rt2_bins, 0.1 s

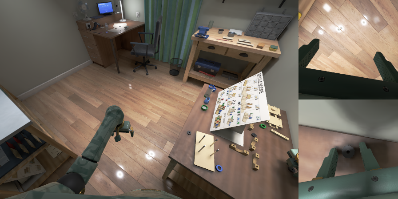R 284 -727 779, -4 -37 -93, -99 13 -1, 44. L 415 182 799, 0 0 -100, 0 100 0, 110. Base. Head 3 48. Camera 122 4 1446, 67 3 -74, 5 -100 0

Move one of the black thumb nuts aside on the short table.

0 128 128 128 128 128 128 154 128 128 128 128 128 128 0 128 128 128 128 128
